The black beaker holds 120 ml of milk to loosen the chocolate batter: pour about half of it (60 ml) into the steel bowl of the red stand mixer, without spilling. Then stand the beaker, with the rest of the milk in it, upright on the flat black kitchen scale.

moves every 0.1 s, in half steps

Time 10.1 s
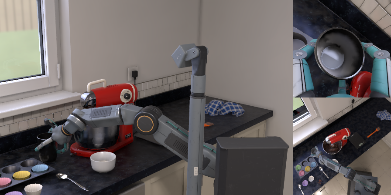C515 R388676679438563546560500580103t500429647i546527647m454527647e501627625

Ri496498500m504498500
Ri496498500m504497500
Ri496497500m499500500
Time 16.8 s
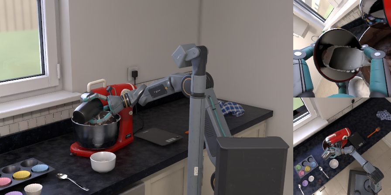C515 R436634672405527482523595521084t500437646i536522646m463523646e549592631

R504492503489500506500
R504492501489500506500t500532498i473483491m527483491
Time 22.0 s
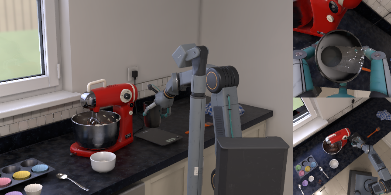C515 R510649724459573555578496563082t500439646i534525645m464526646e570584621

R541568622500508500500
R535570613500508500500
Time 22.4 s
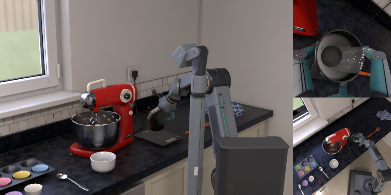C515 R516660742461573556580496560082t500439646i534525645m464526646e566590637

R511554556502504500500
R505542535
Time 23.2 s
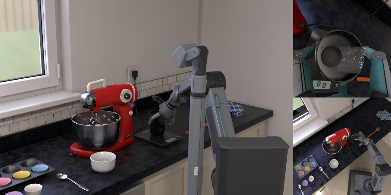C515 R517669751462573558581496558082t500439646i534525645m464526646e564594646

hold
hold
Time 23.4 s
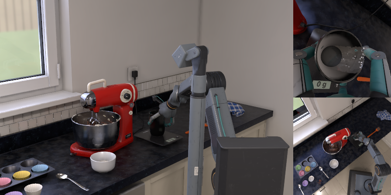C515 R516669751462573558581496558082t500439646i534525645m465526646e564594646

hold
hold
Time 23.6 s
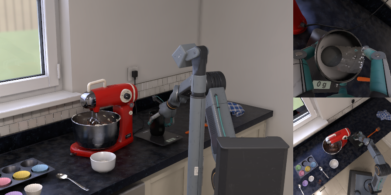C515 R516669751462573558581496558082t500439646i534525645m465526646e564594646

R501496496
hold
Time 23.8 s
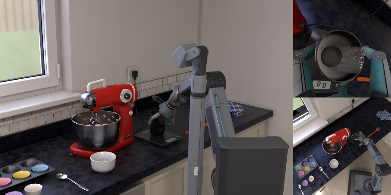C515 R516669751462573558581496558082t500439646i534525645m465526646e564594646

hold
hold
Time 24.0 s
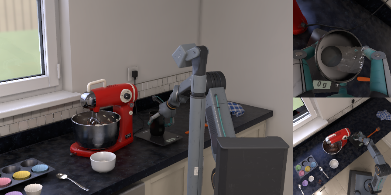C515 R516669750462573558581496558082t500439646i534525645m465526646e564594645

hold
R502500498
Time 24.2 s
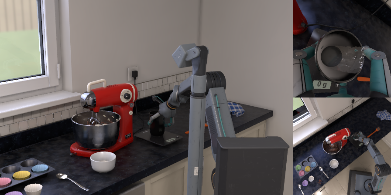C515 R516669750462573558581496558082t500439646i534525645m465526646e564594645

R502504498
R502508498
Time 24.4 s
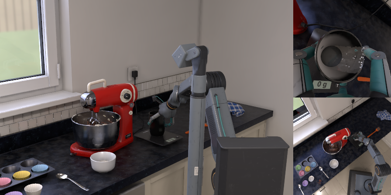C515 R516670750462573558581496558082t500439646i534525645m465526646e564594645

R502510500
R502512498
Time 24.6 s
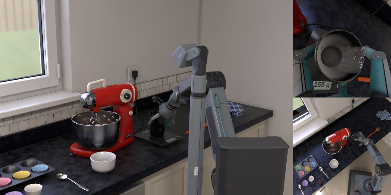C515 R516670750462572558581496558082t500439646i534525645m465526646e564594646

R502496498
hold
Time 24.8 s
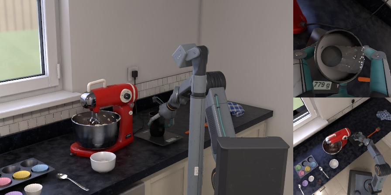C515 R516671750462572558581496558082t500439646i534524645m465526646e564594646

hold
hold
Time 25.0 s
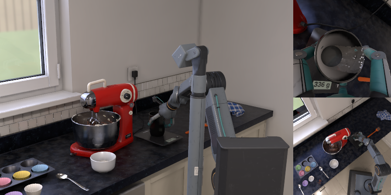C515 R516670750462573558581496558082t500439646i534525645m465526646e564594646

Rm523479491
hold
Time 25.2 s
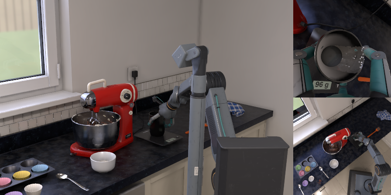C515 R516670750462573557581496558082t500439646i534525645m465526646e564594646

R500498500t500521499i482486495m518486495
Rt500506500i495495499m505496499
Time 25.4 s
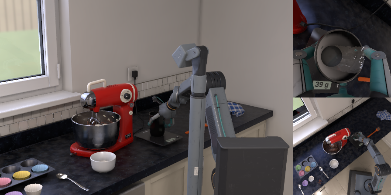C515 R516670750462573558581496558082t500439646i534525645m465526646e564594646

Rt500499500i501500500m499501500
Rt500497500i503501500m497502500
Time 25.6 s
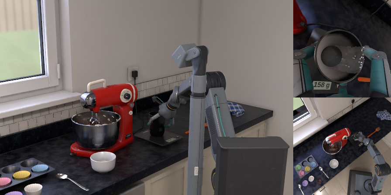C515 R516670750463573558581496558085t500437646i535526646m464527646e564595646

R502496498t500496500i505502500m495503500
Rt500485499i524511500m476510499
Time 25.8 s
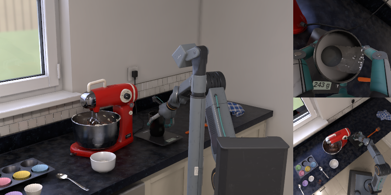C515 R516670750462573558581496558089t500435646i537526646m462528646e564595646

Rt500486500i526511500m476509499
Rt500492501i520508501m481506500
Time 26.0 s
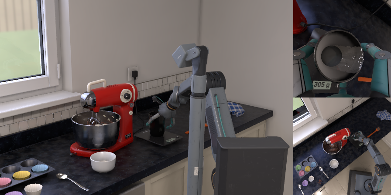C515 R516670750462573558581496558119t500425646i553534647m446534647e564594646

Rt500502501i508502500m493501500
Rt500506501
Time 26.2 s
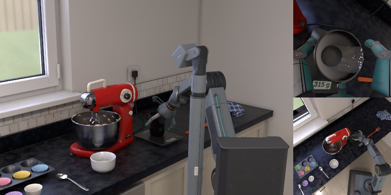C515 R516670750462573558581496558130t500424646i561536647m439536646e564594646

Rt500506500
hold
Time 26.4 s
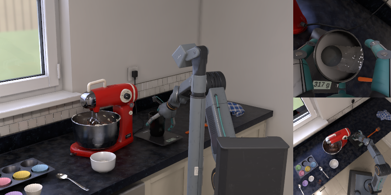C515 R516670750462573558581496558127t500428647i561536647m439536647e564594646

hold
hold
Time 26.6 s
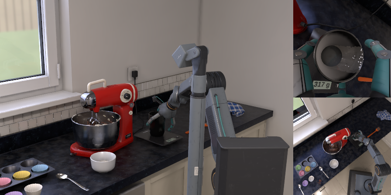C515 R516670750462573557581496558125t500430647i561536647m439536647e564594646

hold
hold
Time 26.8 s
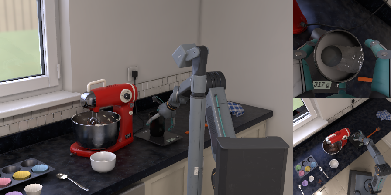C515 R516670750462573557581496558125t500430646i561536647m439536647e564594646

hold
R502494498
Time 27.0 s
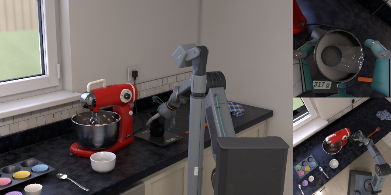C515 R516670750462573557581496558125t500430646i561536647m439536647e564594646

R503488496
R505476495
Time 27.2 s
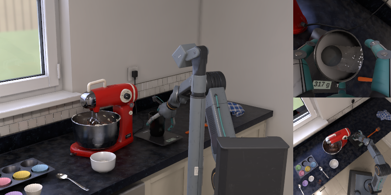C515 R516670750462573557581496558125t500430646i561536647m439536647e564594645

R507466491
R510450485
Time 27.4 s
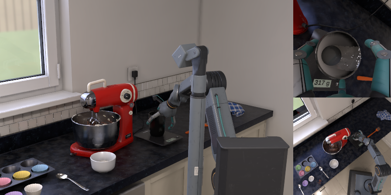C515 R517668750462573558581496558125t500430646i561536647m439536647e565594644

R516436478
R521420469
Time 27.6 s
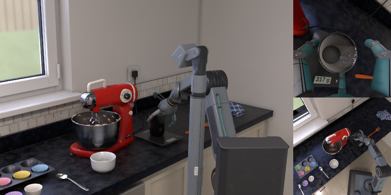C515 R518663748462573558581496558125t500430646i561536647m439536647e566592642

R524412463
R526412462
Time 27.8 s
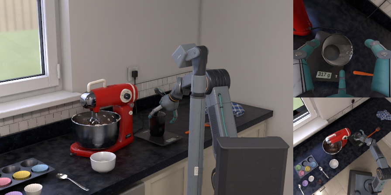C515 R519658747462573558581496558125t500430646i561536647m439536647e567590638

R524420465
R521438473
